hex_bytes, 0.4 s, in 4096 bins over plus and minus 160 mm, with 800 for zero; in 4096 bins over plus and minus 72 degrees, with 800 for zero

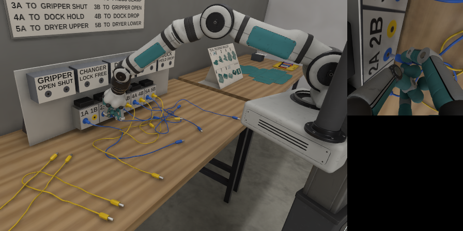R -247 522 1004, -30 91 28, 17 34 -93, 28, tips 0 29 99, 8 -8 144, 16 22 108, -5 8 144, 14 5 119. Base. Camera 593, 4 45 89, 100 -9 0

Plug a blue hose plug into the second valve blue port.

7DF7D8818800800800D6A800800800800800800800800800800800800800800800800800800
